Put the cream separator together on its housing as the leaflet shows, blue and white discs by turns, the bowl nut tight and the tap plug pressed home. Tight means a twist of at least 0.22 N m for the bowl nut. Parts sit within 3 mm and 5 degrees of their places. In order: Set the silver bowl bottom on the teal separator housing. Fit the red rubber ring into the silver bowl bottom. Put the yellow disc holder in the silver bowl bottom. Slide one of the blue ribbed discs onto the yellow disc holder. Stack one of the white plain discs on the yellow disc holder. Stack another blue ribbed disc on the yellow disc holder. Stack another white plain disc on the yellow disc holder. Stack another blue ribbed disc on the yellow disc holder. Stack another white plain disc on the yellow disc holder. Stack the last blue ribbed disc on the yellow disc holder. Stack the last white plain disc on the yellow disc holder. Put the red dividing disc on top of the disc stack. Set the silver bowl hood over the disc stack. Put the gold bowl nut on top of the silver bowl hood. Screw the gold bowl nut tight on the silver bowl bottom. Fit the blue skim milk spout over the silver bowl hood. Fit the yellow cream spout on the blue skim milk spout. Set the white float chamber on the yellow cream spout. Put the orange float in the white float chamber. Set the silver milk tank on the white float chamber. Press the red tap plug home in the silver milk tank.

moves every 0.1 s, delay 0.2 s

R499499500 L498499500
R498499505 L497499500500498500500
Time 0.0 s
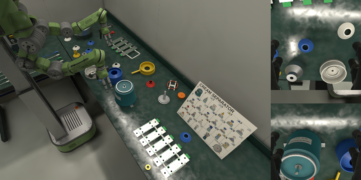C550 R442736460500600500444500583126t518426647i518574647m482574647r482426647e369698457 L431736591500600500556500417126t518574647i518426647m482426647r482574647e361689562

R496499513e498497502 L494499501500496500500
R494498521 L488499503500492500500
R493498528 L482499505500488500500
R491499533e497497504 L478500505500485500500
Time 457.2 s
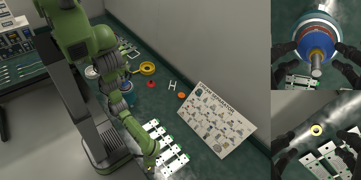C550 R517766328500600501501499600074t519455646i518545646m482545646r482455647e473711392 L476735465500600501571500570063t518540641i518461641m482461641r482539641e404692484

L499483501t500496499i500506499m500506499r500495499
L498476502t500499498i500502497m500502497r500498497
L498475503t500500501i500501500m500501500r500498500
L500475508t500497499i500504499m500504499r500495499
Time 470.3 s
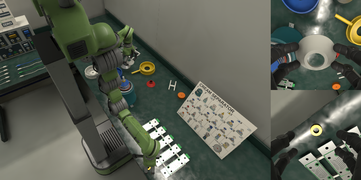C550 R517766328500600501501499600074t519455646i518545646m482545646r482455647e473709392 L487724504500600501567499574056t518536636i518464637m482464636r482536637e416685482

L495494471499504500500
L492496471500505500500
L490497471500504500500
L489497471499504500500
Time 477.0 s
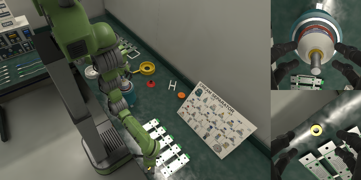C550 R517766328500600501501499600074t519455646i518545646m482545646r482455647e473709392 L477734465501600500577500564062t518538640i518461641m482461640r482539640e405692483

L504475504t500497500i500505499m500505499r500495499
L512482511t500500499i500499500m500499500r500501500
L520489518t500498499i500503498m500503498r500497498
L526495523501500501500t500502498i500497498m500497498r500503498
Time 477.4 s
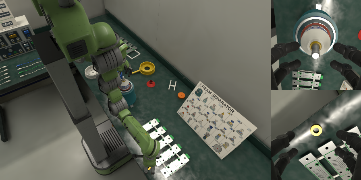C550 R517766328500600501501499600074t519455646i518545646m482545646r482455647e473709392 L477724465501600500577499564055t518536639i518465639m482465639r482535639e406687483

L529499526m500497499
L531501527
L530505526
L529510526
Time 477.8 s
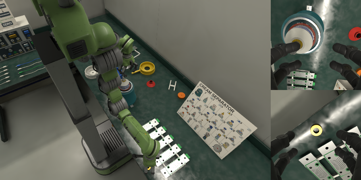C550 R517766328500600501501499600074t519455646i518545646m482545646r482455647e473709392 L487722474499600500577501564055t518536637i518465637m482465637r482535637e415683481

L529515524e525503503
L529519521
L528524517
R499500500 L526529515
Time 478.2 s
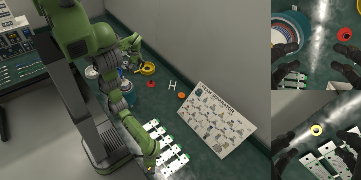C550 R517766328500600501501499600074t519455646i518545646m482545646r482455647e473708392 L500725484499600500577501564057t518536637i518464637m482463637r482536637e427684482

L525531515
L525531515
L525530515
L525530515
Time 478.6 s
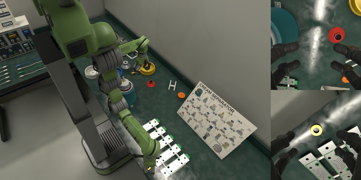C550 R517766328500600501501499600074t519455646i518545646m482545646r482455647e473708392 L511737491498600500577501564057t518536637i518464637m482463637r482536637e437688484

L524530513
L522530512
L518529510
L513528508
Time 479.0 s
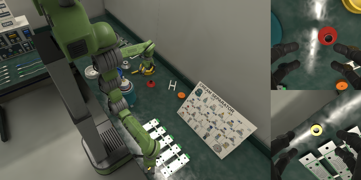C550 R517766328500600501501499600074t519455646i518545646m482545646r482455647e473708392 L522749497498600500577501563057t518536637i518463637m482463637r482536637e447690486

L509526506
L506525505
L504525503
L502526502
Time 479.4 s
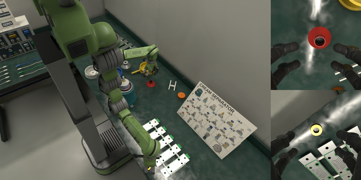C550 R517766328500600501501499600074t519455646i518545646m482545646r482455647e473708392 L528761501499600500577501563057t518536637i518463637m482463637r482536637e454691488

L501524501
L500521501
L499514501
hold
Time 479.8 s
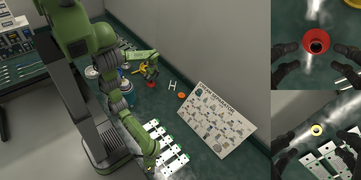C550 R517766328500600501501499600074t519455646i518545646m482545646r482455647e473708392 L530771502499600500577501564057t518536637i518463637m482463637r482536637e457692489

hold
hold
L499500500
hold
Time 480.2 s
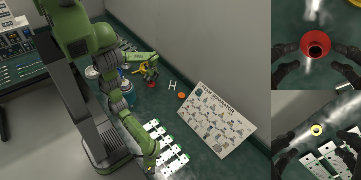C550 R517766328500600501501499600074t519455646i518545646m482545646r482455647e473708392 L530775502499600501577500564057t518536637i518463637m482463637r482536637e457693489

L499503500
L499508499
L498512499
L499513499500501499500
